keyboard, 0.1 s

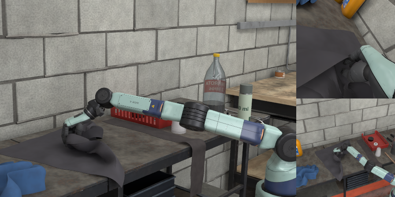R -304 596 1779, -17 99 -4, -97 -17 -19, 0, tips 20 45 124, 22 60 128, 8 58 130, -10 42 57, -22 41 52. Camera 1524, 1 22 98, 100 -2 0

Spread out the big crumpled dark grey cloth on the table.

> z42 thumb -1 -4 0 index 0 5 -1 middle 0 4 1 ring 0 0 3 little -1 1 -2
